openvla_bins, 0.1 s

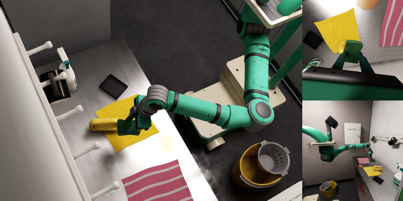R -91 106 1363, -41 43 81, 8 90 -43, 48. Camera 2337, 10 -43 -90

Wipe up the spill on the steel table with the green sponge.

146 131 135 127 132 132 92
